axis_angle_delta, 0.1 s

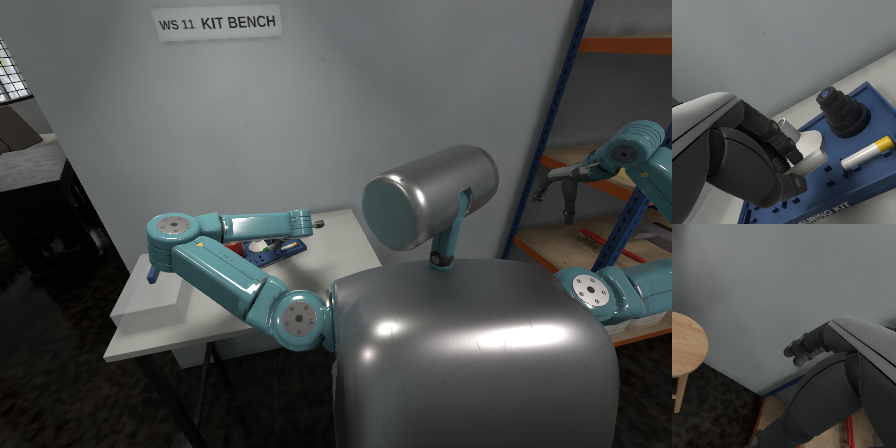R 415 -386 223, 0 0 -100, 100 0 0, 96, tips 15 -12 123, 21 106 124, 4 106 125. L 565 357 70, 26 23 -94, -69 -64 -35, 9, tips 15 -32 125, 24 -55 126, 6 -57 126. Base. Camera -212 187 616, 85 -3 -53, -6 -100 -4

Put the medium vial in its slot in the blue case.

right position: 0.0 0.0 0.0; rotation: -0.97 0.16 -0.18 0.1
left position: -1.5 3.4 -0.3; rotation: 0.33 -0.42 -0.85 5.9; gripper: 0.0; thumb: 0.1 -0.9 -0.3; index: -0.1 0.5 -0.2; middle: 0.0 0.3 -0.1
base: 0.0 0.0 0.0
